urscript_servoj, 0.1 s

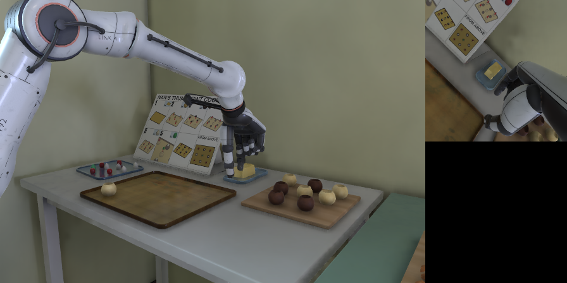R joints 12 22 85 8 46 -44, 751 -72 76, -1 1 -100, 99 16 -1, 34, tips 21 28 176, 21 105 178, 9 62 105, -14 57 94, -30 55 85. Torso joints 320. Base. Camera -85 -568 343, 81 56 -19, 57 -82 -1
servoj([0.2025, 0.3917, 1.4795, 0.1352, 0.8049, -0.7698])
rq_move(191)
set_thumb([0.021, 0.028, 0.176])
set_index([0.021, 0.105, 0.178])
set_middle([0.009, 0.062, 0.105])
set_ring([-0.014, 0.057, 0.094])
set_little([-0.030, 0.055, 0.085])
set_torso([0.320])
set_base([0.000, 0.000, 0.0000])

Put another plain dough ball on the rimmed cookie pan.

servoj([0.2580, 0.5104, 1.3098, 0.1487, 0.8742, -0.8562])
set_thumb([0.021, 0.027, 0.176])
set_middle([0.009, 0.062, 0.106])
set_ring([-0.014, 0.057, 0.093])
set_little([-0.030, 0.055, 0.084])
